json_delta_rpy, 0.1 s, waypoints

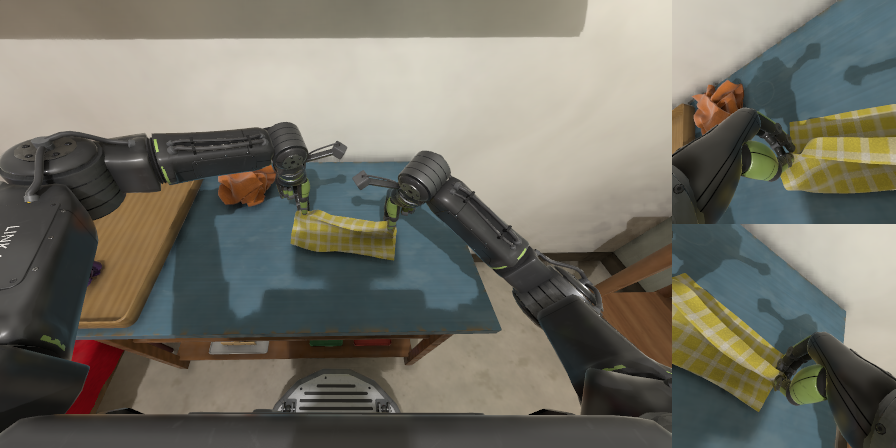R 481 -135 841, -20 2 -98, 97 -10 -20, 0, tips 16 44 122, 23 53 124, 7 52 124, -10 43 56, -22 42 51. L 530 85 844, -30 -7 -95, -93 -22 31, 0, tips 16 -42 123, 24 -55 125, 6 -54 124, -10 -43 56, -22 -42 51. Base. Head 0 51. Camera 99 0 1327, 62 0 -78, 0 -100 0

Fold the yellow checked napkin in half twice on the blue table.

{"right": {"position": {"x": -21.5, "y": 3.0, "z": 1.8}, "rotation": {"roll": 0.1, "pitch": 1.4, "yaw": -0.1}, "thumb": {"thumb_x": 0.7, "thumb_y": 9.8, "thumb_z": -4.0}, "index": {"index_x": -1.0, "index_y": -4.5, "index_z": -1.8}, "middle": {"middle_x": -0.8, "middle_y": -6.0, "middle_z": -3.0}, "ring": {"ring_x": -0.2, "ring_y": 0.3, "ring_z": -0.3}, "little": {"little_x": 0.6, "little_y": -0.8, "little_z": 0.3}}, "left": {"position": {"x": -18.6, "y": 1.9, "z": 5.4}, "rotation": {"roll": 0.1, "pitch": -1.3, "yaw": -0.7}, "thumb": {"thumb_x": 1.1, "thumb_y": -11.0, "thumb_z": -4.1}, "index": {"index_x": -1.9, "index_y": 7.7, "index_z": -3.0}, "middle": {"middle_x": -0.2, "middle_y": 5.4, "middle_z": -2.8}, "ring": {"ring_x": 0.6, "ring_y": 0.8, "ring_z": 0.5}, "little": {"little_x": 0.8, "little_y": 0.8, "little_z": 0.7}}, "base": {"forward": -0.3, "left": 0.0, "turn_left": 0.0}, "head": {"pan": 0.0, "tilt": -0.1}}
